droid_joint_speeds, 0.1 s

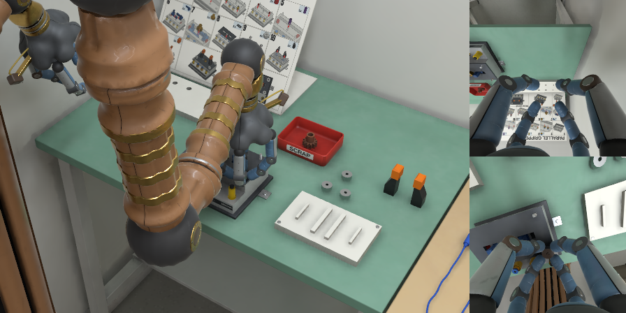R joints 83 2 -108 101 2 -101 169, 495 -66 77, 0 0 -100, -81 -59 0, 22, tips 0 -21 177, 20 0 177, 0 21 177, -21 1 177. L joints 9 -37 3 144 3 -79 -48, 380 304 221, 46 6 -88, -72 61 -33, 50, tips 0 35 179, 35 0 179, 0 -35 179, -34 0 179. Torso joints 645. Base. Camera -348 -800 1102, 56 50 -66, 67 -74 0

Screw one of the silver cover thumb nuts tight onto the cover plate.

[-0.01, -0.01, 0.00, 0.03, 0.00, -0.03, 0.01, 0.87, 0.000, 0.000, 0.000, 0.014, 0.000, 0.012, 0.000, 0.016, 0.012, -0.010, 0.000, 0.011, 0.00, 0.00, 0.00, 0.00, 0.00, 0.00, 0.00, 0.75, 0.000, 0.000, 0.000, 0.000, 0.000, 0.000, 0.000, 0.000, 0.000, 0.000, 0.000, 0.000, 0.000, 0.000, 0.000, 0.00]
